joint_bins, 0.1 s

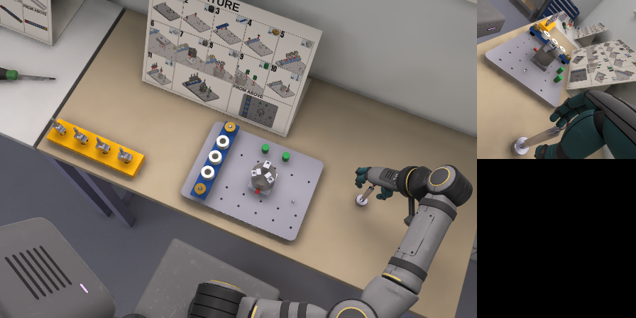R joints -101 -70 -88 73 -35 92 -80, 452 -187 98, 0 0 -100, 20 98 0, 36, tips 13 15 105, 18 64 106, 4 64 105. Torso joints 476. Base. Camera 9 -63 1126, 34 16 -93, 44 -90 1

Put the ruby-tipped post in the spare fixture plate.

128 128 128 128 128 127 128 115 128 128 128 128 128 128 128 128 128 128 128 128 128
